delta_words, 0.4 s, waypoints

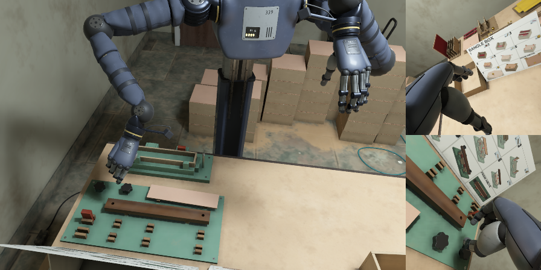R -237 801 726, -35 94 -1, -14 -6 -99, 16, tips 15 25 124, 15 69 126, 7 43 74, -10 40 66, -21 39 59. L 338 438 683, 0 100 0, -14 0 99, 96, tips 15 12 123, 21 -106 124, 4 -106 125, -13 -107 122, -28 -104 102. Base. Camera 902, 2 65 76, 100 -3 0

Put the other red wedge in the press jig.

R left 90 down 23 near 96 ccw 1 close 1t500499500i500500500m500500500r500500500l500500500 L down 1 B500500500
